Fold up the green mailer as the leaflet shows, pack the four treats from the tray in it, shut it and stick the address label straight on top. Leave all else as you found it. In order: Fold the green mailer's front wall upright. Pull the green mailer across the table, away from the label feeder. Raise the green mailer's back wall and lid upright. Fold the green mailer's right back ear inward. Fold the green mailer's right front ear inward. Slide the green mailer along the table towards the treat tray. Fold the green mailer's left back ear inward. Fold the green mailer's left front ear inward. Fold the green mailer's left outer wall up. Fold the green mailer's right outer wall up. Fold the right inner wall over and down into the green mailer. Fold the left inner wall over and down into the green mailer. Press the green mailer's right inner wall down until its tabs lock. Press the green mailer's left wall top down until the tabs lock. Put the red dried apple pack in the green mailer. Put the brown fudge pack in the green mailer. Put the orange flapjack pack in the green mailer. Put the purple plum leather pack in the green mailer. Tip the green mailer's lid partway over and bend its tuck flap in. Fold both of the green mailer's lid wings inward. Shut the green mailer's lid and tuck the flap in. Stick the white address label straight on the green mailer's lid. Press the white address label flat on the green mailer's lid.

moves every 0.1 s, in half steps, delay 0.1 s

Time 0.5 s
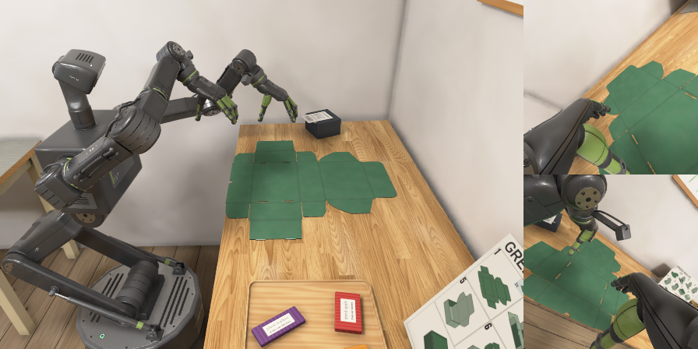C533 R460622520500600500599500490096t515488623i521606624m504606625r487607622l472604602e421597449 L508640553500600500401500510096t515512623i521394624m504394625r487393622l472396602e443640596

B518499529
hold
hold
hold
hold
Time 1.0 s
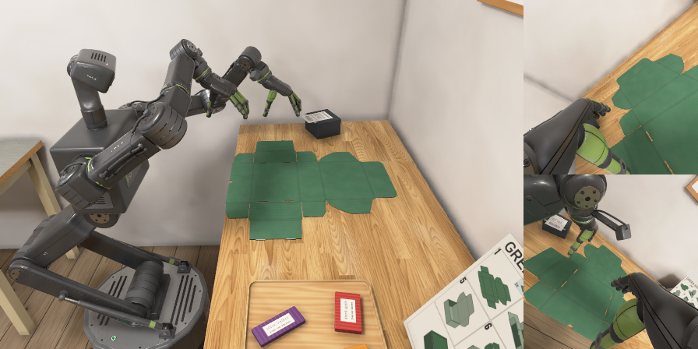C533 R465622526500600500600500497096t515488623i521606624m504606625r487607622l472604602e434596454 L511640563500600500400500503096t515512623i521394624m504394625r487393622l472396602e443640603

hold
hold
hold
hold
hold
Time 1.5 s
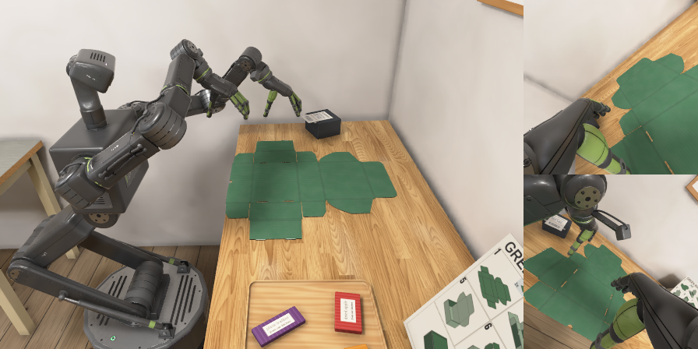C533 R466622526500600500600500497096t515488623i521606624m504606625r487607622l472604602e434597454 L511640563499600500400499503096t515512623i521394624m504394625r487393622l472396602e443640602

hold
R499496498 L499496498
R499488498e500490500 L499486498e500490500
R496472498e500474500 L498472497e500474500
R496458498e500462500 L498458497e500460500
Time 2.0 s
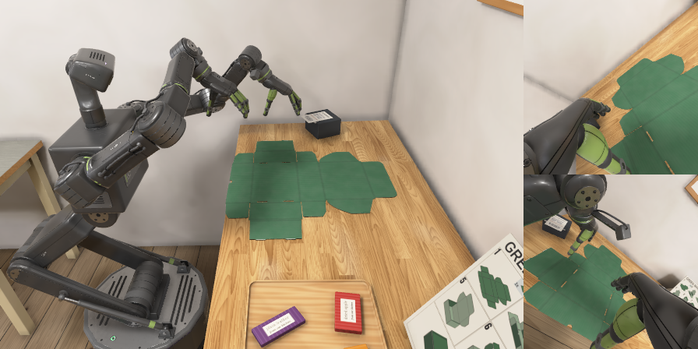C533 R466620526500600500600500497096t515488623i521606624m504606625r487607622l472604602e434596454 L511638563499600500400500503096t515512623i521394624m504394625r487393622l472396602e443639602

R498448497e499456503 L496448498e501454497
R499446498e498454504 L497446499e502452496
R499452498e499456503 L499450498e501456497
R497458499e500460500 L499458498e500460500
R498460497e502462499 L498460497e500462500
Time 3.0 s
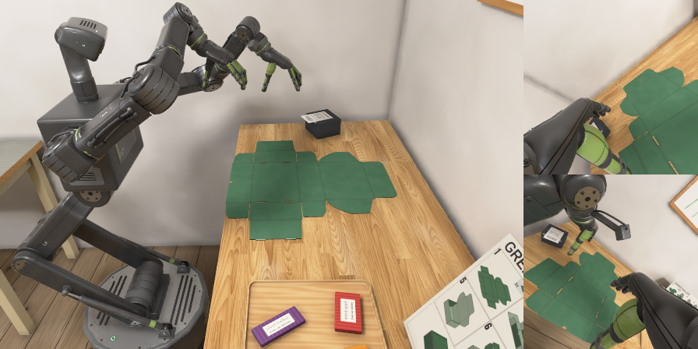C533 R466597526500600500600500496096t515488623i521606624m504606625r487607622l472604602e433574454 L511615563500600500400500503096t515512623i521394624m504394625r487393622l472396602e443617602

R499470498e505464497 L498468497e499466503
R498484497
R498494497
hold
hold
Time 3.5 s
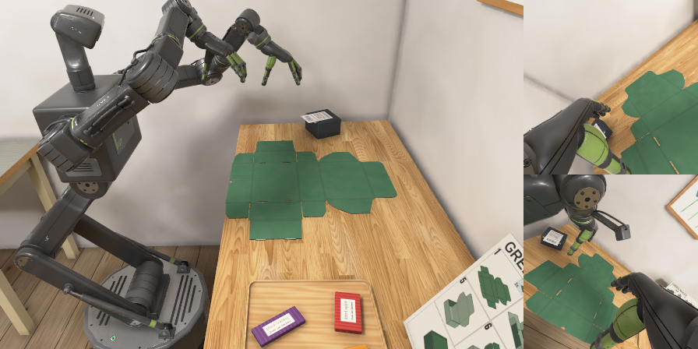C533 R466592526500600500600500496096t515488623i521606624m504606625r487607622l472604602e434567453 L511611563499600500400499503096t515512623i521394624m504394625r487393622l472396602e443611603

L498494497
L498494497
Rt509505502i500504498m500501500
Rt540529500i501512494m500511498r500505499l500501499
Rt559560485i504528483m500527493r498515494l497504497
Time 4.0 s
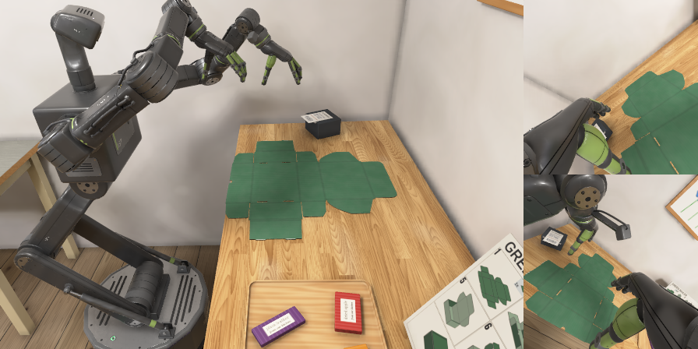C533 R466592526500600500600500497096t520490624i521606624m504607625r487607622l472604602e434567454 L511610563500600500400500503096t515512623i521394624m504394625r487393622l472396602e443610602

Rt549584465i505536474m500535486r497524488l493512491
Rt507588452i505529476m500530483r496526484l489518485
Rt483562464i503514486l491516485
Ri501504495m501510491r498510492l494510489
Rt489510494i500503496m501506495r499509491l498503496
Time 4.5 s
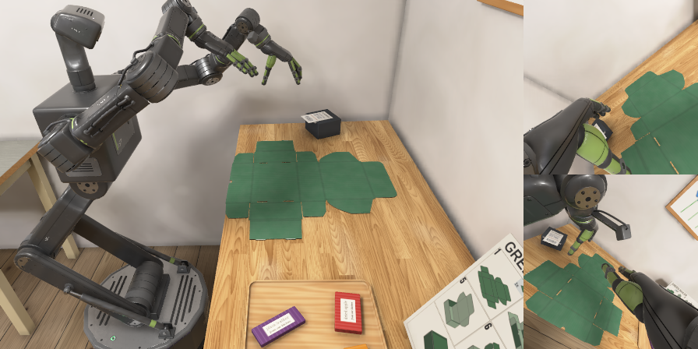C533 R466592526500600500600500496031t564598577i527641601m504647608r483637605l462621589e434567454 L511610563500600500400500503096t515512623i521394624m504394625r487393622l472396602e443610602

Rt494503500i500503496m500504496l499502497
R498502482t497502500m500502498e498498482 L496508498
R500508461l500500499e491492458 L492522496
R504516435500498500500t499501499m500501499e479488430 L492538491
R508522415500496500500t501500499e478498414 L488552486
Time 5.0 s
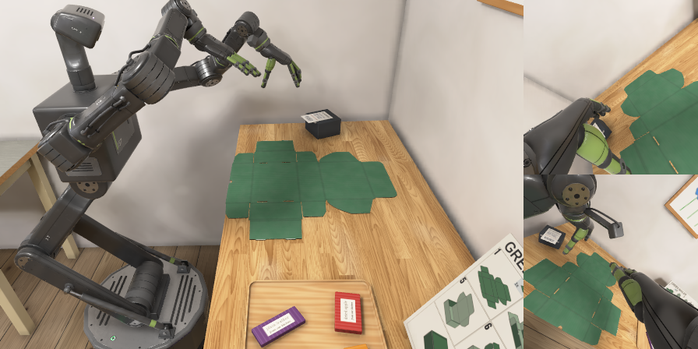C533 R467594521500600500600500497028t556603575i526641601m504653602r483645597l460623585e433566449 L511614562500600500400500503096t515512623i521394624m504394625r487393622l472396602e443612603

R510524407 L486560483
R509524410500498500500t500500499 L485560481
R508522415500496500500t499500500 L487560480
R507520421 L487562477
R506516426500498500500 L488564475
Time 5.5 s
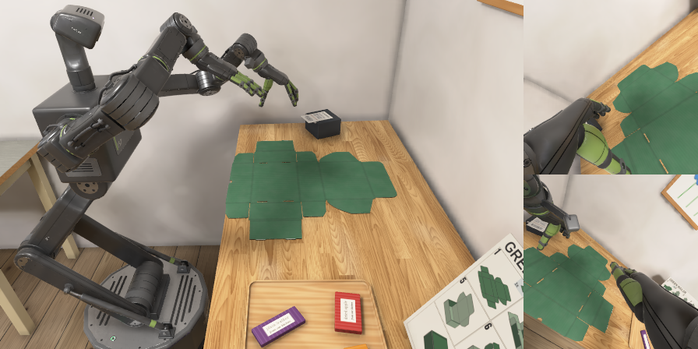C533 R470600498500600500600500500028t556604574i526641601m504653602r483645597l460622585e429570427 L508630558500600500400500503096t515512623i521394624m504394625r487393622l472396602e440623606

R505516429500498500500 L487564473
R506516433500496500500 L484564470
R506516438 L483564468
R504516442 L485564467
R504514445 L484566462
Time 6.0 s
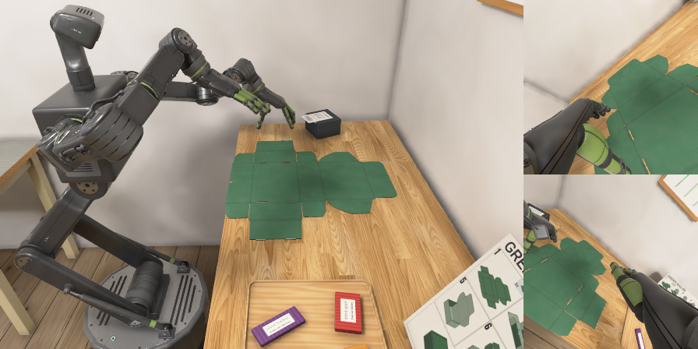C533 R472605480500600500600500502028t555604574i526641601m504653602r483645597l460622585e423578411 L504648550500600500400500503096t515512623i521394624m504394625r487393622l472396602e438633605

R505514446500498500500e473520463 L484566458
R506514448 L483564453e497530481
R504512452500498500500 L484564448
R503512455e484530472 L485564445
R503510457500498500500 L484568443502500499500
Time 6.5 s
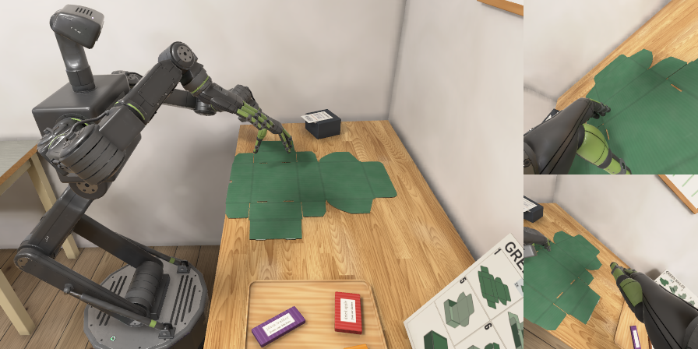C533 R474609466500600500600500504028t555604574i526641601m504653602r483645597l460622585e416584400 L501666537500600500400500503096t515512623i521394624m504394625r487393622l472396602e437642601

R503510462 L484568441
R502506470 L486558447
R501502480499498498500 L489542462
R500500493 L493522478
L496508493
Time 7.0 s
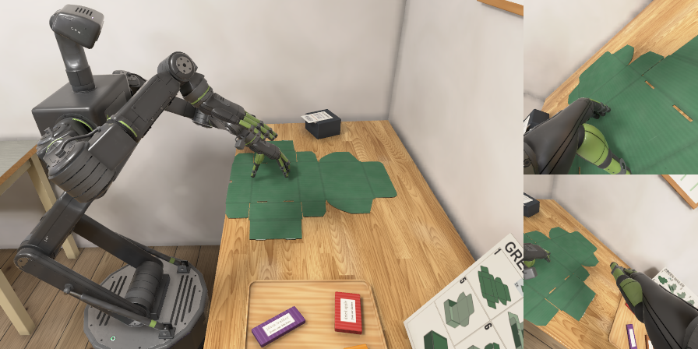C533 R475612457500600500600500506028t555604574i526641600m504653602r483645597l460622585e412590395 L498681524500600501400500503096t515512623i521394624m504394625r487393622l472396602e436651591

hold
R498498501
hold
hold
R497496502
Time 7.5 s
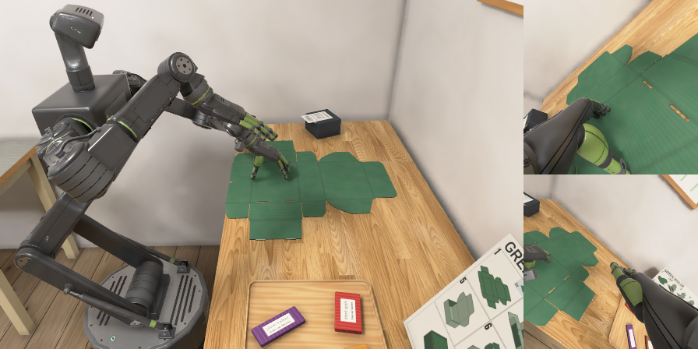C533 R475612457500600500600500506028t555604574i526641600m504653602r483645597l460622585e412590395 L498682524500600501400500503096t515512623i521394624m504394625r487393622l472396602e436651590

L498494504
R496496505
hold
R497496502
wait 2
R498500504501502502500
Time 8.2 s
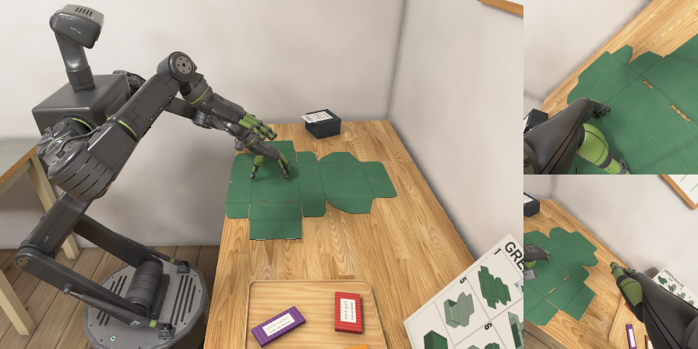C533 R475612457500600500600500506028t555604574i526641600m504653602r483645597l460622585e412590395 L498681524500600501400500503096t515512623i521394624m504394625r487393622l472396602e436651590

R497502509508502504500
R495506518514502507500
R495510525520504508500
R495512532525508512500
R492512539534510518500e504508502
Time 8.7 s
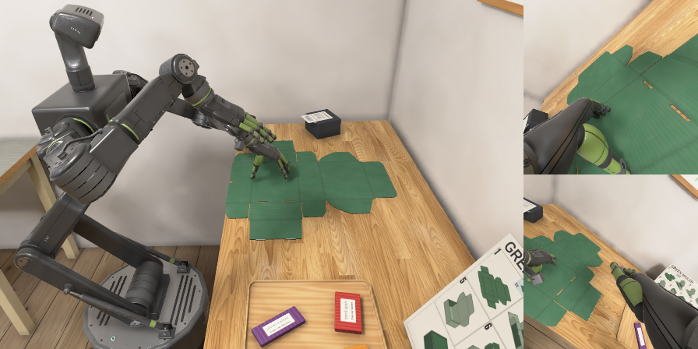C533 R474613461496599509600504504028t555604574i526641600m504653602r483645597l460622585e412591395 L498681524500600501400500503096t515512623i521394624m504394625r487393622l472396602e436651590

R490512546539512522500
R490508550546516525500
R489506556552520530500e506516498
R490500557557524539500
R493492558561528544500
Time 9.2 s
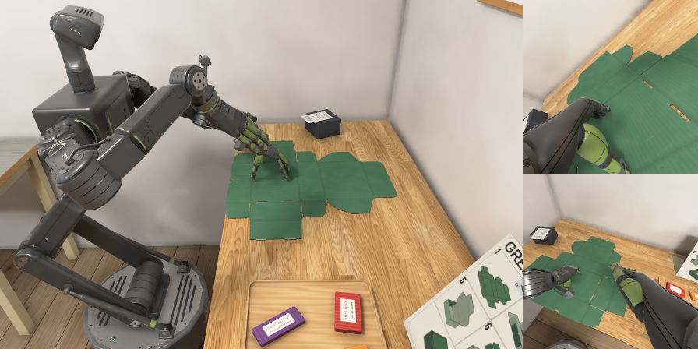C533 R472616474479586547596526496028t555604574i526641600m504653602r483645597l460622585e414595395 L498681524500600501400500503096t515512623i521394624m504394625r487393622l472396602e436651590

R497486557565532550500e507526500
R504476553568536558500
R513468544571540566500
R526462535572542572500e504528499
R542458523575546580500
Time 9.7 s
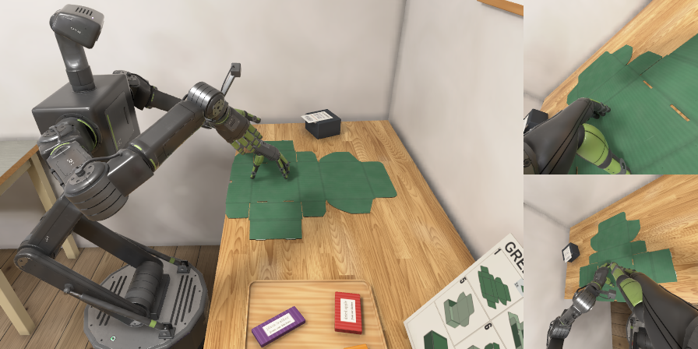C533 R472610490471528592569572499028t555604574i526641600m504653602r483645597l460622585e415602395 L498681524500600501400500503096t515512623i521394624m504394625r487393622l472396602e436651590

R555460506576548589500
R569468488576548596500
R584478470579548603500e500534500
R594494454582548608500 Le502496503
R600514438585546612500e497536499
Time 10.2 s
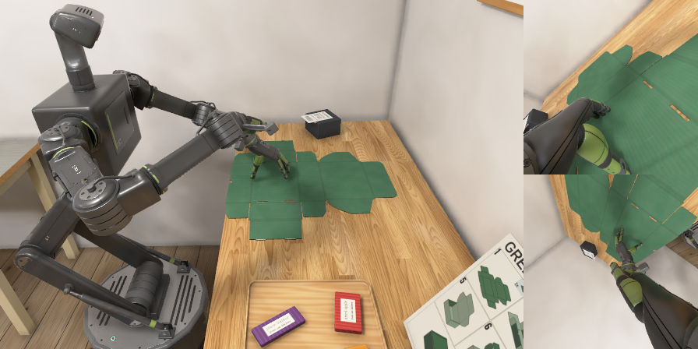C533 R491598490525456586502589545029t555604574i526641600m504653602r483645597l460622585e416610394 L498681524500600501400500503096t515512623i521394624m504394625r487393622l472396602e436651590

R603542421588546617500
R600554409591546615500
R593588402596546614500
R582608399597548613500
R566624401601548611500
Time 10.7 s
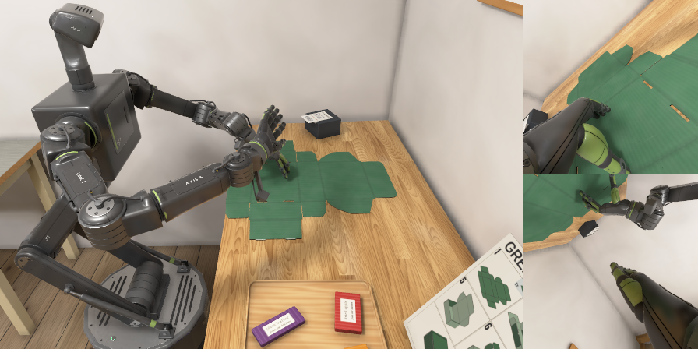C533 R521611465595479524477505597029t555604574i526641600m504653602r483645597l460622585e415620394 L498681524500600501400500503096t515512623i521394624m504394625r487393622l472396602e436650591

R546636404601552603500
R529644403592556597500
R515634401571558585500e499530506
R502610400537556569500e500528507
R491582407502540557500e503522508
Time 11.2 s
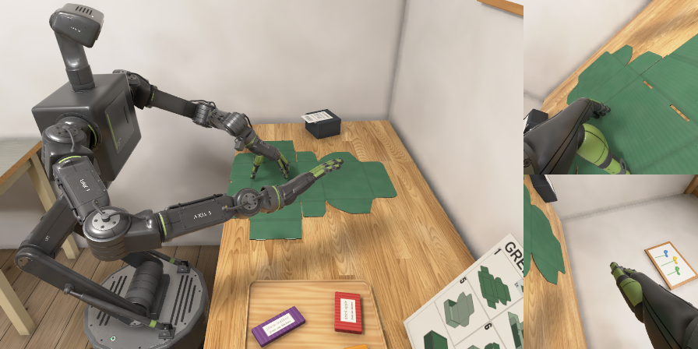C533 R533651437577563495553440560029t555604574i526641600m504653602r483645597l460622585e414629395 L498681524500600501400500503096t515512623i521394624m504394625r487393622l472396602e436651591

R483550417478520543500e506510508
R474534436471504539500e506506506
R469520451471492536500e507502507
R464518464475484534500e507504507
R460512476481478532500e506500506
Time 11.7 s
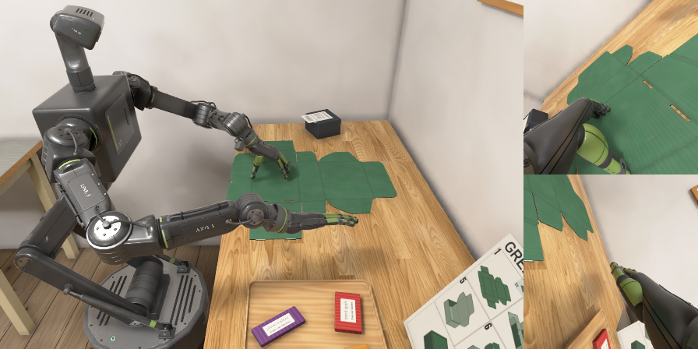C533 R527667415542587473581477554029t555604574i526641600m504653602r483645597l460622585e415632397 L498682524500600501400500503096t515512623i521394624m504394625r487393622l472396602e437651591

R456514484487474531500e506502506
R454508492494468531500
R451508502502466528500e507502507
R449504510510464525500
R446504517517464525500
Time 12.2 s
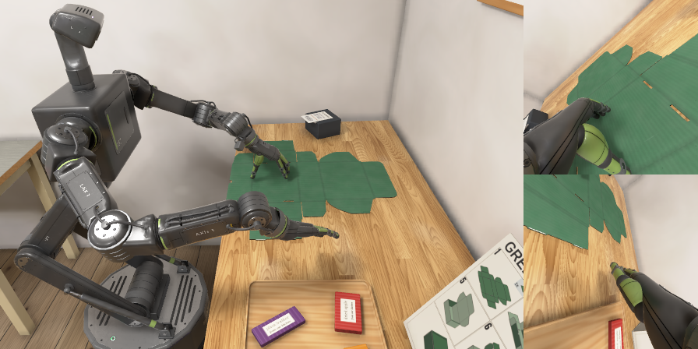C533 R515671411525593473566504575029t555604574i526641600m504653602r483645597l460622585e415632398 L498681524500600501400500503096t515512623i521394624m504394625r487393622l472396602e436650591

R447498521522468522500e506506506
R451494523524472518500
R455490523524476515500
R462486518525480512500
R468488517523482509500
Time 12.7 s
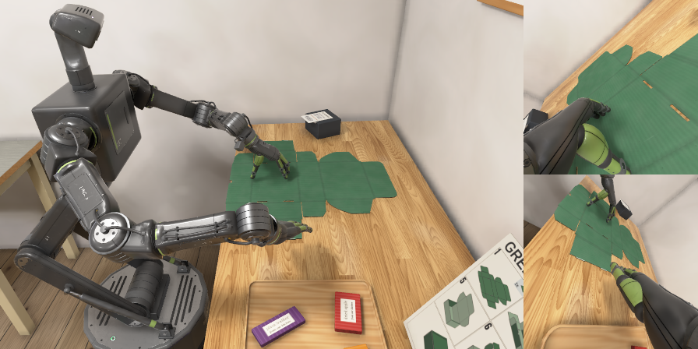C533 R501671417512599498541497591029t555604574i526641600m504653602r483645597l460622585e415633398 L498681524500600501400500503096t515512623i521394624m504394625r487393622l472396602e436651591

R473488513519486507500
R479488512515490504500
R484490508511492502500
R487492506507494503500
hold
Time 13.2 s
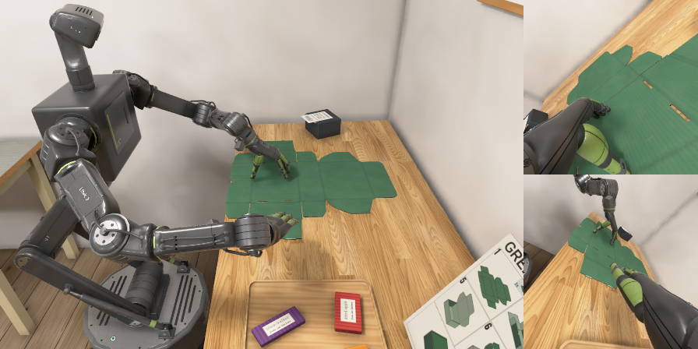C533 R495669421506599515530484594029t555604574i526642600m504653602r483645597l460622585e415634398 L498681524500600501400500503096t515512623i521394624m504394625r487393622l472396602e436651591

hold
R499498503500500500500
Ri500501499
hold
R497496502
Ri500501498
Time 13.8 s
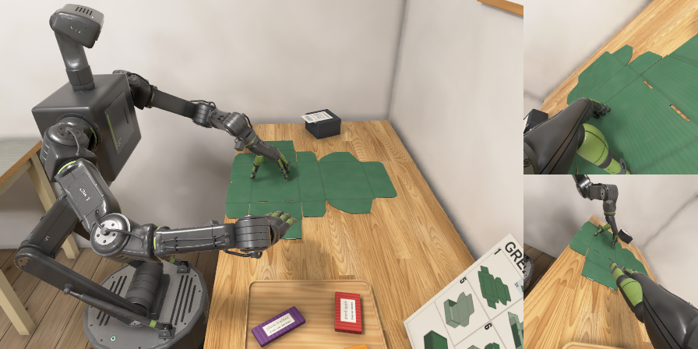C533 R494669421505598517529483594029t555604574i526642599m504653602r483645597l460622585e416634399 L498681524500600501400500503096t515512623i521394624m504394625r487393622l472396602e436651591

L497504502
L498510504
Ri500500499 L499514503
L501512502
Ri500501499 L499508503
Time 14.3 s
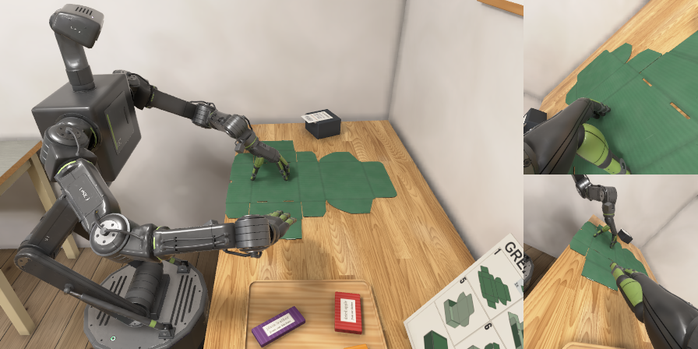C533 R494668421505598517529483594028t555604574i526640602m504653602r483645597l460622585e415634399 L498684524500600501400500503096t515512623i521394624m504394625r487393622l472396602e436651591

Ri501504495
hold
hold
L492502498
L485500496m500498501
L477500491
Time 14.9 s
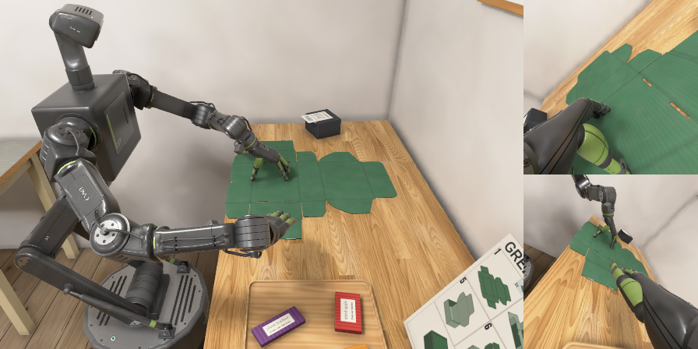C533 R494669421505598517529483594028t555604574i527640601m504653602r483645597l460622585e415634399 L497684524501600501400501503096t515512623i521394624m504393625r487393622l472396602e435652591

Ri500503496 L469500487
L467500486m501503500
L467500486m501504500
L469500487m501505500
L469500487
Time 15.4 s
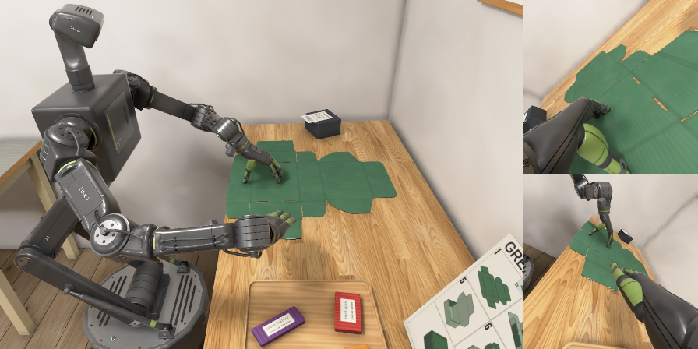C533 R494668421505598517529483594028t555604574i526641601m504653602r483645597l460622585e415634399 L490684520501600501400501503096t515512623i521394624m504392625r487393622l472396602e435654590

L469500487m500504501
L469500487
L468500488
L468500488
L469500487m501504501
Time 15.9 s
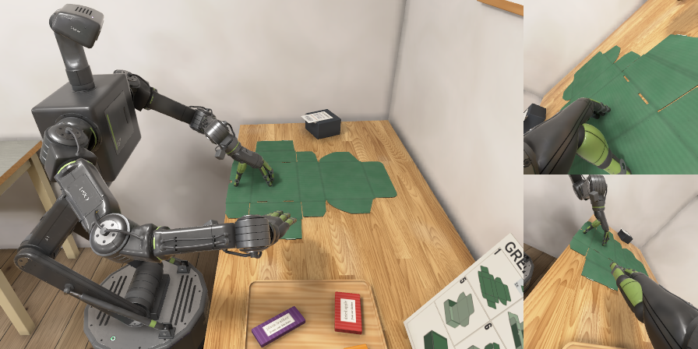C533 R494668421505598517529483594028t555604574i526641601m504653602r483645597l460622585e415634399 L482684516501600501400501503096t515512623i521394624m504393625r487393622l472396602e434656588

L471500486
L469500487
L468500488e503504491
L468500488
L469500487
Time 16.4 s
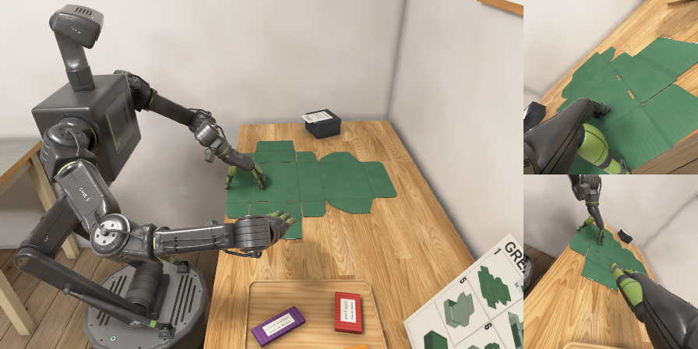C533 R494669421505598517529483594028t555604574i526641601m504653602r483645597l460622585e415634399 L475684513501600501400501503096t515512623i521394624m504394625r487393622l472396602e433658586

L476500490
L483500492m500503501
hold
hold
hold
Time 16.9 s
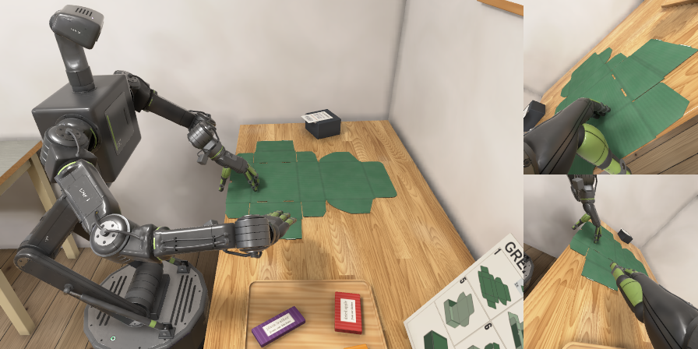C533 R494668421505598517529483594028t555604574i526641601m504653602r483645597l460622585e415635399 L471684510501600501400501503096t515512623i521394624m504394625r487393622l472396602e433659583

R506498520500502500500
R514498539500504500500
R520500559500504500500 L498498501
R525502570500504500500
R527504576498506501500 Lm500503500
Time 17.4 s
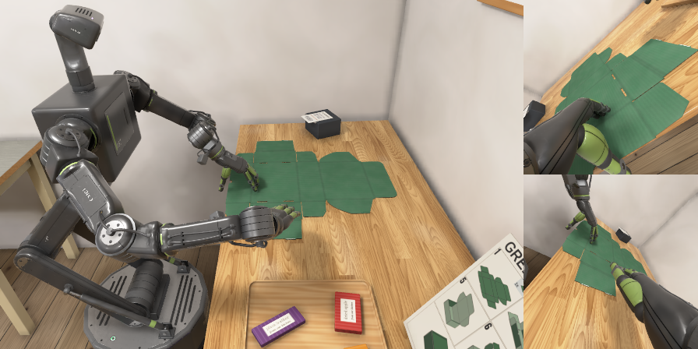C533 R498669430505598517531483593028t555604574i526641600m504653602r483645597l460622585e417636401 L471684510501600501400501503096t515512623i521394624m504394626r487393622l472396602e433659583

R528504578497508499500 L498498501
R524506575499506498500e520506523 L497496502
R523510574500506500500
R522510572500506500500 L499494503m500499500
R522512572499506498500 Lm500498500
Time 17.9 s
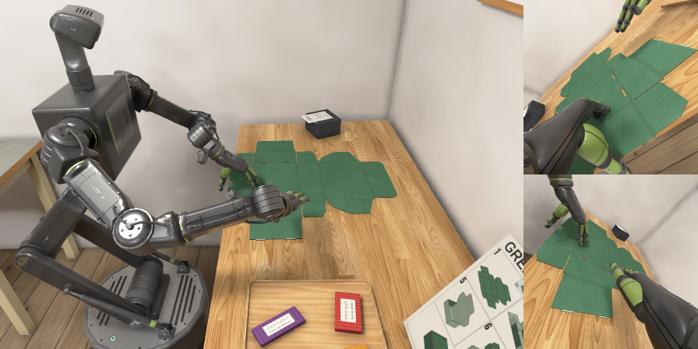C533 R505672450505599515537484592028t555604574i526641600m504653602r483645597l460622585e423638407 L470683510500600501400500503096t515512623i521394624m504396626r487393622l472396602e433659583

R519514571499506498500 L499494503m500497500
R519518571500506500500 L498494501
R516520571500506500500 L498494501
R515520569499506498500 L498494501
R514520570499506498500
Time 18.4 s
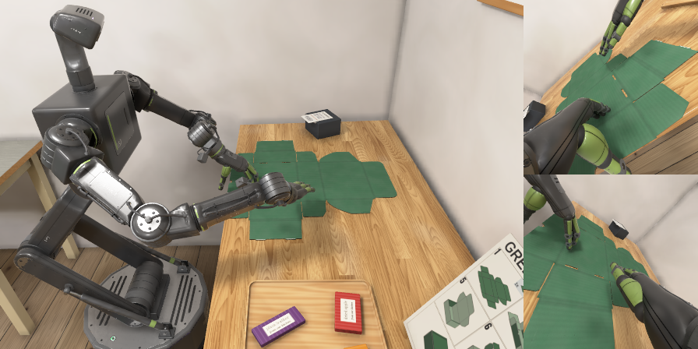C533 R510677468506599514542485590028t555604574i526641600m504653602r483645597l460622585e429642417 L471682510500600501400500503096t515512623i521394624m504394626r487393622l472396602e434658583

R514518568500506500500 L498496501
R512520569498506501500e520504537 L498494501
R511520567499506498500
R509522567499506498500 L498494501
R509524567499508498500 L498494501
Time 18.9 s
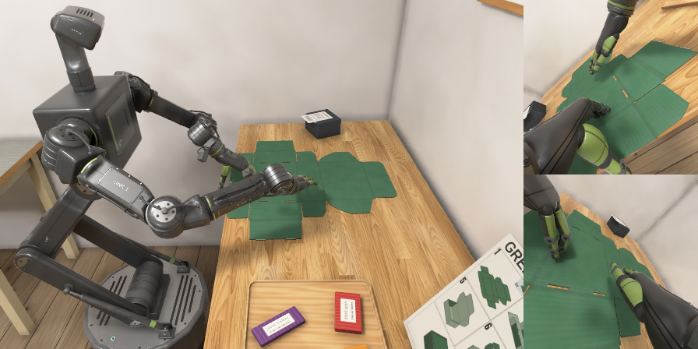C533 R514683486507599513547486587028t555604574i526641600m504653602r483645597l460622585e434644426 L471682510500600501400500503096t515512623i521394624m504394626r487393622l472396602e434659583

R509526567500508500500 L498494501
R506528563500506500500 L498494501
R503526551499506498500
R502520535 L498496501
R499508517
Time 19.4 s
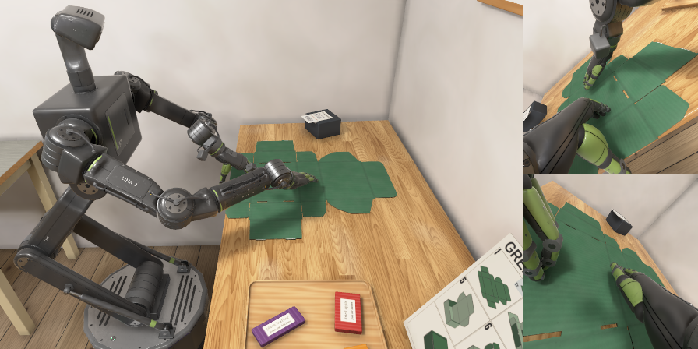C533 R516690502507599511552486584028t555604574i526641600m504653602r483645597l460622585e437647438 L471681510500600501400500503096t515512623i521394624m504394626r487393622l472396602e434658583

R499500506
hold
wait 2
R497502499
R497508499
R497510499
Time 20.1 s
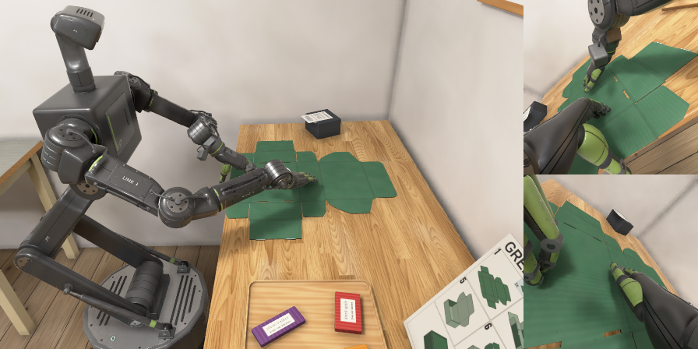C533 R516692503508599512552486584029t555604574i526641600m504653602r483645597l460622585e437647440 L471680510500600501400500503096t515512623i521394624m504394626r487393622l472396602e434658583

R498510501
hold
hold
hold
R492500498i501502496
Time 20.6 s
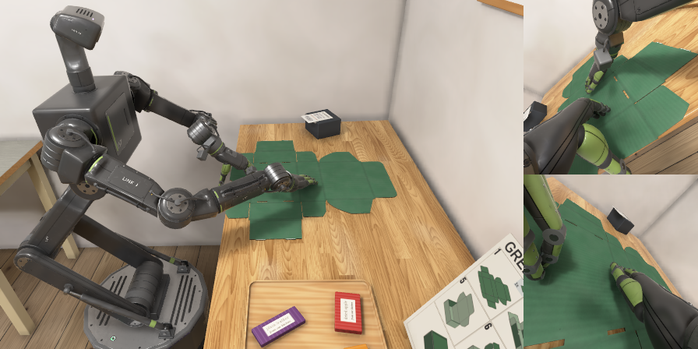C533 R516694503508599512552486584029t555604574i526641600m504654601r483645597l460622585e436648440 L471680510500600501400500503096t515512623i521394624m504394626r487393622l472396602e434658583

R488500496i501503496
R484500494i501503495
R480500492
R476500490i501502495m501498502
R477498491
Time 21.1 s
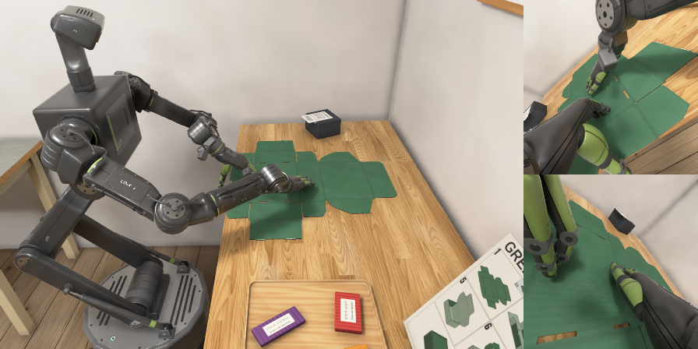C533 R513694502508599512552486584030t555604574i527643598m504655601r483645597l460622585e435650437 L471681510500600501400500503096t515512623i521394624m504394626r487393622l472396602e434658583

R483498492i500501498
R488498493i500500501m501498503
hold
hold
hold
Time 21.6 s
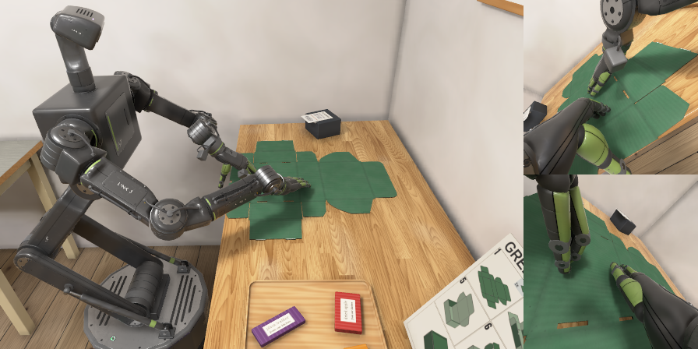C533 R510694500508599512552486584031t555604574i527644596m505655601r483645597l460622585e432651433 L471681510500600501400500503096t515512623i521394624m504394626r487393622l472396602e434658583

R488490486500502500500m500497503e495492482 L502494521500502500500
R480480470 L506490542500504500500
R469470458502504499500 L514486560500504500500
R461466456504504499500m500501499 L518486570500506500500
R453474466505506497500m500502498 L524486568500506500500
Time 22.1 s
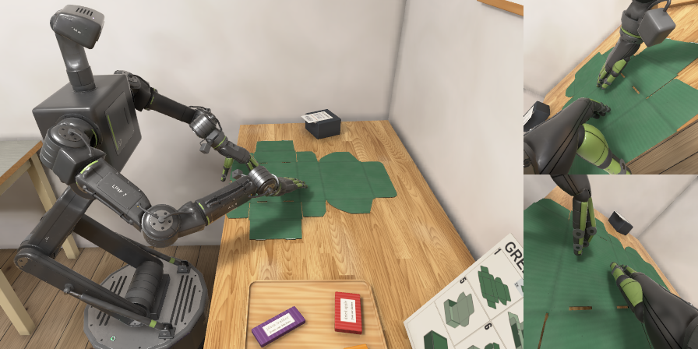C533 R505690493509599513554485583029t555604574i527644597m505652604r483645597l460622585e429650425 L473679520500600501400500506096t515512623i521394624m504394626r487393622l472396602e433657590

R447486482505508497500 L527488559500504500500e489480556
R437496496503512498500 L533492550500504500500
R429498502505516497500 L543494546
R421500505505518497500 L548494543500502500500
R417500505505518497500 L554494541
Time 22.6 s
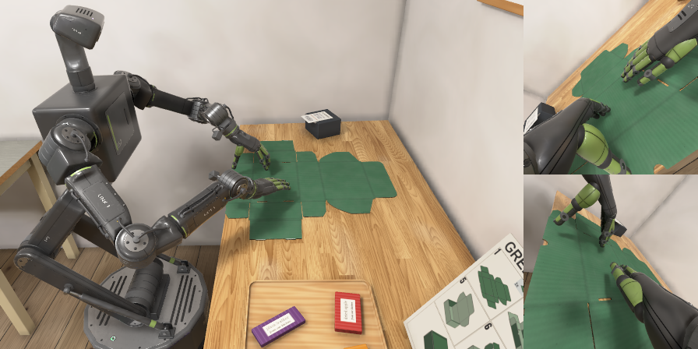C533 R490687490514598516562479576030t555604574i527644597m505653602r483645597l460622585e417653412 L482677534500600501400500510096t515512623i521394624m504394626r487393622l472396602e430652604

R415502506505518497500 L554494534499502498500
R413506507505518497500 L552496528
R418504507505518497500 L548496518
R422504509504518495500 L546498508
R423504515502518496500 L543500500500498500500
